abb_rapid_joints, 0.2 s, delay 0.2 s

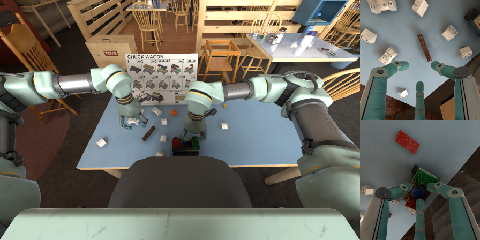R joints 87 24 -93 123 -130 107 65, 380 -56 820, 2 1 -100, -100 0 -2, 37, tips 0 -27 147, 23 13 146, -23 14 146. L joints 93 45 -98 116 -122 101 -73, 444 206 831, 0 0 -100, -38 -92 0, 54, tips 0 35 147, 30 -18 146, -30 -18 147. Torso joints 264. Base. Head 0 52. Camera 101 1 1292, 62 0 -79, 0 -100 0
T_ROB_R: MoveAbsJ [87.1,23.9,-92.7,123.0,-129.7,106.6,65.3], vmax, fine, tool0;
T_ROB_R: g_MoveTo 37.1;
T_ROB_R: Set_thumb [0.0,-26.8,147.0];
T_ROB_R: Set_index [22.6,13.3,146.4];
T_ROB_R: Set_middle [-22.7,13.6,146.4];
T_ROB_L: MoveAbsJ [93.1,45.2,-98.0,115.6,-121.8,101.0,-73.3], vmax, fine, tool0;
T_ROB_L: g_MoveTo 53.7;
T_ROB_L: Set_thumb [0.0,34.8,146.6];
T_ROB_L: Set_index [29.9,-17.7,146.3];
T_ROB_L: Set_middle [-30.3,-17.5,146.8];
Set_torso [263.7];
Set_base [0.0,0.0,0.0];
Set_head [0.0,51.6];

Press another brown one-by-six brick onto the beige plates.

T_ROB_R: MoveAbsJ [88.2,33.1,-93.9,117.8,-126.9,103.7,53.9], vmax, fine, tool0;
T_ROB_R: g_MoveTo 37.3;
T_ROB_R: Set_index [22.3,14.0,146.5];
T_ROB_R: Set_middle [-22.8,13.9,145.9];
T_ROB_L: MoveAbsJ [89.0,40.1,-99.7,112.8,-124.8,96.8,-74.8], vmax, fine, tool0;
T_ROB_L: g_MoveTo 53.8;
T_ROB_L: Set_thumb [0.0,35.4,146.5];
T_ROB_L: Set_index [29.9,-17.9,146.2];
T_ROB_L: Set_middle [-30.3,-17.7,146.8];
Set_base [0.1,0.0,0.0];
Set_head [0.1,51.6];
